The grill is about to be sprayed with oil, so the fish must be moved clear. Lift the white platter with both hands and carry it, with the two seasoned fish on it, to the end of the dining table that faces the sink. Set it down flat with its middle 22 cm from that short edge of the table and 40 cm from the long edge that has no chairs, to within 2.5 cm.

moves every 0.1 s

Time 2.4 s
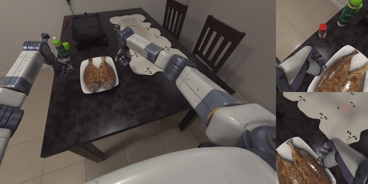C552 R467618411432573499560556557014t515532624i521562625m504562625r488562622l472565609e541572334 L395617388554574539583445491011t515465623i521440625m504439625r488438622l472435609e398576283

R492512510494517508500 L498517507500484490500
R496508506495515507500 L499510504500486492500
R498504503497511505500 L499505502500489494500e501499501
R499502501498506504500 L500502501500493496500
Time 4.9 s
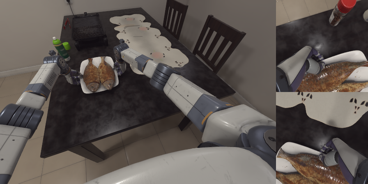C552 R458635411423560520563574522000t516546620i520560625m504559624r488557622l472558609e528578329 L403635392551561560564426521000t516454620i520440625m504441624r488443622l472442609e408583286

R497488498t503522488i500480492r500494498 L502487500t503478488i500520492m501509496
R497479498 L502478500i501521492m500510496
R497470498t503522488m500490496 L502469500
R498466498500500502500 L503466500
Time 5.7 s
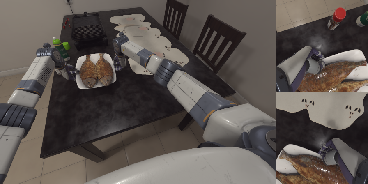C552 R459625411423561520564574521000t515554617i523555624m503559625r486559623l473557609e532575331 L402625391550562560565427522000t517452620i524439626m504441625r488442622l472442609e405581284

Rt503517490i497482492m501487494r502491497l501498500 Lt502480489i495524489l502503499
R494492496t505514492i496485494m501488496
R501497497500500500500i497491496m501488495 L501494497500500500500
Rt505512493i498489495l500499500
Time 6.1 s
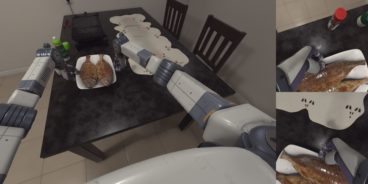C552 R459627411423561519564574521000t513558616i522549622m503559626r487559624l473556609e531575331 L402626391550563560565427522000t517452620i520439626m505441626r487442622l472442609e404581284

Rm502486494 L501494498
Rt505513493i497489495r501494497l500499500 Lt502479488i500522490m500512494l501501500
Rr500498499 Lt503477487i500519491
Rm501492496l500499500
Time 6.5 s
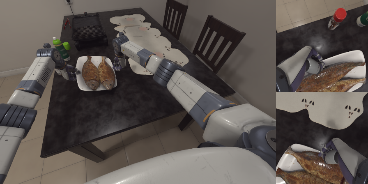C552 R458625411423561519564574521000t512558616i519549623m503554625r488549619l473555609e531575331 L402625391550562560565427521000t515455621i516442625m504441625r487442622l472441609e404581285

Rt506513492i500487494m501491496
Rl499499500
R503498500t505507496i500491496m502494497r500503501l499502500 L500499499
R507497502t503492503i499503500m501502499r499510502l498507501 L500505499i504519492r501506498l500502499
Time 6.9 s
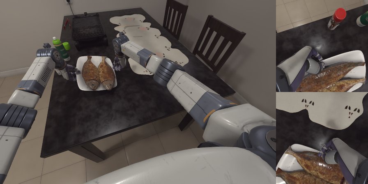C552 R459625411423561519564574521000t514558616i521548623m503554624r488550620l473556609e531575331 L402625391550562560565427521000t515455621i516442625m504441625r487442622l472441609e404581285

R511494503t502473508i500515503m500511501r499515502l499511500 L500511499
R513492503t501462509i500529503m500524502r500525501l500524500 L501513500
R514492503t500455509i501526503m500521501l500521500 L502512500
R514493504t501459508m501516501l501514500 L503511500i498519492l498502500
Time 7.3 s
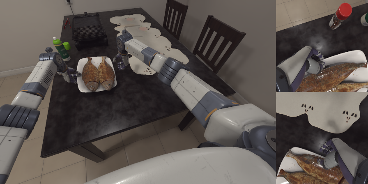C552 R464622413423561520564574521037t514522624i522574625m503575625r488575622l472580610e536575332 L401631391550562560565427522000t517454620i522441625m504442625r488442622l473441609e406582285

R510495503t501483501i499511500m501509500r500509500l501507499 L504508500
R507496502t501494500m501506500 L505505501
L505501501t501478488i497520491l500503499
R503498500
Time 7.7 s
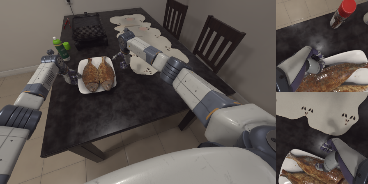C552 R466621414423561519564574521054t515512625i521581625m504582625r488582622l473584609e538574333 L401634391550562560565427522000t518453620i523441626m504442625r488442622l471442609e407583285

hold
hold
Li497521491l501503500
hold
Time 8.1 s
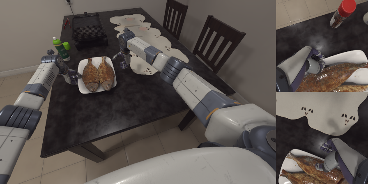C552 R467621414423561519564574521055t515512625i521582625m504582625r488582622l473585609e538574333 L401634391550562560565427522000t519454620i525441626m504442625r488443622l472442610e407583285

hold
R501499499
Lt499478488l501504499
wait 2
R497501499t500509500i500493500m500493500r500493500l500492500 Li493521490
R492504499501501501500t500514500i500488500m500488500r500488500l500487500
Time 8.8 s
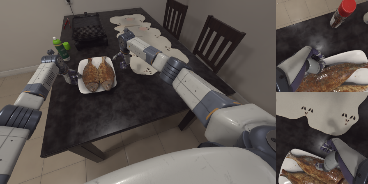C552 R466621414423561520564574521047t515516625i521578626m504578625r488578622l473580609e538574333 L401634391550562560565427522000t518453620i521441626m504442625r488443622l472442610e407583285

R489508499t500513500i500488500m500488500r500488500l500488500
R490513500t500511500i500487500m500488500r500488500l500488500
R494519500500501500500t501503499i500497499m500499499r500494500l500495500 Lt500479488i503520491m501511494l503504499
R497524499500502501500t502515496i500491498m500496499r500494500l500494500
